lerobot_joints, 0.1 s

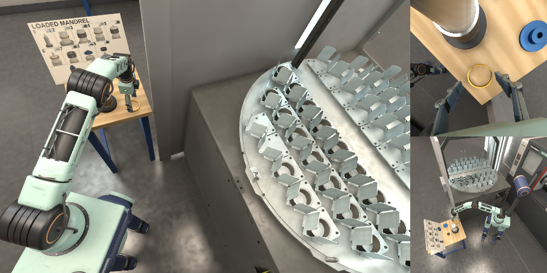R joints 90 69 13 60 -15 53 92, 106 -637 45, 1 1 -100, 21 -98 -1, 90. Torso joints 440. Base. Camera -304 -13 1032, -1 -48 -88, -96 -23 14
{"j1.pos": 90.0, "j2.pos": 69.3, "j3.pos": 13.5, "j4.pos": 59.5, "j5.pos": -15.2, "j6.pos": 53.1, "j7.pos": 92.1, "grip.pos": 65, "t1.pos": 440.0, "forward.pos": 0.0, "left.pos": 0.0, "turn_left.pos": 0.0}

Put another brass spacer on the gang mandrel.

{"j1.pos": 89.4, "j2.pos": 71.5, "j3.pos": 13.1, "j4.pos": 57.4, "j5.pos": -15.1, "j6.pos": 53.0, "j7.pos": 92.0, "grip.pos": 65, "t1.pos": 440.0, "forward.pos": -0.1, "left.pos": 0.0, "turn_left.pos": 0.0}
